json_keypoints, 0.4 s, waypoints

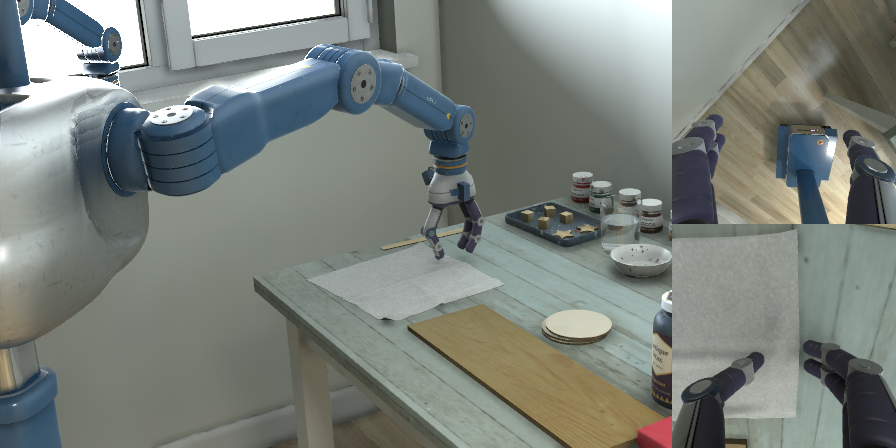R 659 -453 40, 1 1 -100, 77 -64 0, 43, tips 0 -31 145, 12 29 147, -12 30 147. L 659 225 187, 0 0 -100, 0 -100 0, 126, tips 0 75 145, 12 -74 147, -12 -74 147. Camera -1117 -874 759, 88 32 -34, 31 -95 -8
{"right": {"points": [656.8, -455.1, 159.5, 634.4, -433.5, 39.4, 682.6, -473.4, 39.6], "thumb": [0.0, -30.6, 145.5], "index": [11.5, 28.8, 146.6], "middle": [-11.5, 29.6, 146.9]}, "left": {"points": [659.6, 224.7, 307.4, 659.4, 151.9, 187.3, 659.2, 298.0, 187.5], "thumb": [0.0, 75.2, 145.4], "index": [11.5, -74.1, 146.5], "middle": [-11.5, -74.1, 146.5]}}

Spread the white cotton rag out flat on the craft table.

{"right": {"points": [654.7, -455.2, 135.5, 635.1, -433.8, 14.9, 683.0, -473.6, 16.2], "thumb": [0.0, -30.0, 144.7], "index": [11.5, 28.6, 146.6], "middle": [-11.5, 29.3, 146.9]}, "left": {"points": [659.3, 225.1, 306.5, 659.3, 152.2, 186.4, 659.1, 298.3, 186.6]}}
